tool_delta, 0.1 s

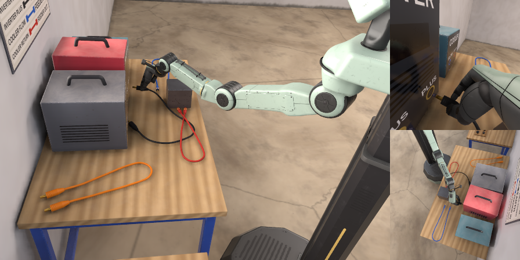R -194 859 1445, -44 90 -5, -11 0 99, 5, tips 21 37 148, 22 69 149, 8 54 76, -14 52 68. Base. Camera 1725, 5 61 79, 100 -8 0

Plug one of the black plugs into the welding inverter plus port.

R502504500500500498495t503537484i507465481m500500500r500500500 B500500500
